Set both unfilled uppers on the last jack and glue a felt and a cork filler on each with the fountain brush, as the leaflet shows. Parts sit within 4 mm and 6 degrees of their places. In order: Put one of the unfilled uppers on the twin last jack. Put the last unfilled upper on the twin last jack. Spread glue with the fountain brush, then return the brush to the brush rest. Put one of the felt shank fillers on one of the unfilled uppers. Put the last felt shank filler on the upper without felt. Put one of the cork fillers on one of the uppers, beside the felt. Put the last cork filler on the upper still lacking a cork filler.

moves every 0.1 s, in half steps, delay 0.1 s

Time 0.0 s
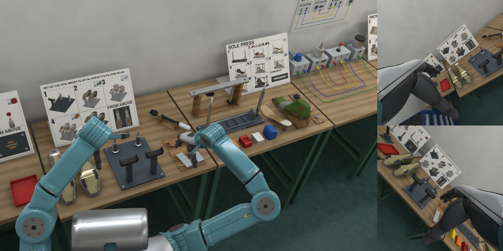C545 R521784490500600500444500583096t515488623i521606624m504606625e583761423 L442739448500600500556500417096t515512623i521394624m504394625e419737385

hold
B502497499
B506490497
B511480495
B516469492
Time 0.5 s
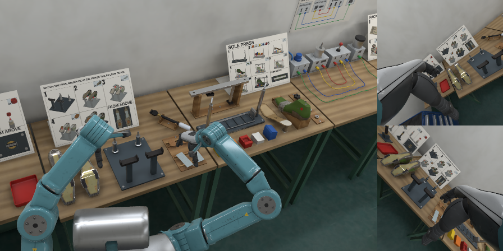C545 R523783493500600500444500583096t515488623i521606624m504606625e584761425 L444739450500600500556500417096t515512623i521394624m504394625e420737387

B521461489
B525454487
B528449486
B530446485
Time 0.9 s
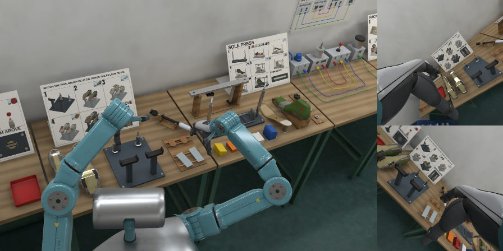C545 R538784510500600500447500585096t515488623i521606624m504606625e595761438 L457739470500600500553500415096t515512623i521394624m504394625e430737406

B531444485
B530445485
B528447486
B526451487
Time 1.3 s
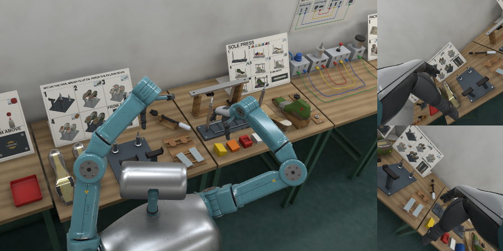C545 R558784533500600500451500587096t515488623i521606624m504606625e612761458 L476739497500600500549500413096t515512623i521394624m504394625e445737433

B523457488
B519465490
B515474492
B510484495
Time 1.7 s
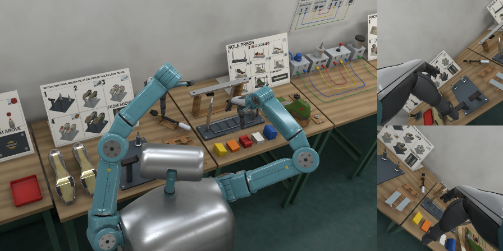C545 R574784548500600500454500589096t515488623i521606624m504606625e626761473 L491739516500600500546500411096t515512623i521394624m504394625e459737454

B504493498
hold
hold
hold
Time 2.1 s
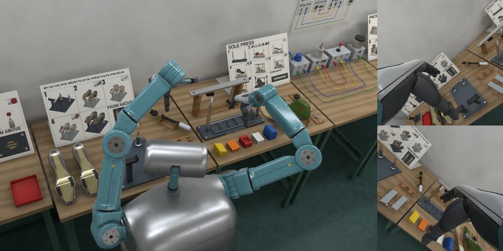C545 R577784550500600500455500589096t515488623i521606624m504606625e630761476 L493739518500600500545500411096t515512623i521394624m504394625e462737459

hold
hold
hold
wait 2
L498500502502498496500
